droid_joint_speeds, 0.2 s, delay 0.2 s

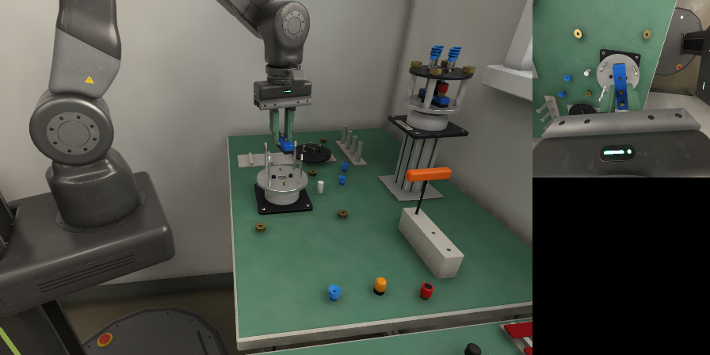R joints 1 25 105 -1 51 98, 440 -71 991, -1 -1 -100, -99 15 1, 19. Torso joints 490. Base. Camera 119 -612 1259, 40 76 -51, 88 -47 -1

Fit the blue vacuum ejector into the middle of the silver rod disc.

[-0.02, 0.30, 0.06, 0.01, -0.33, 0.14, 1.00, 0.001, 0.000, 0.000, 0.00]
